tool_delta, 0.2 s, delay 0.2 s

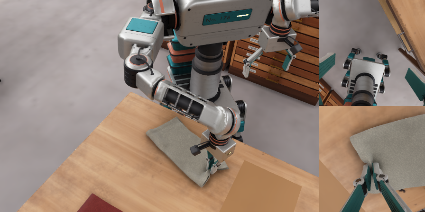R 189 986 590, 0 100 0, -62 0 78, 6. L 386 779 864, 0 100 0, -97 0 -24, 144. Camera 1009, 0 74 67, 100 0 0

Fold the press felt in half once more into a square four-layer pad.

R501509473500500500494 L501500500
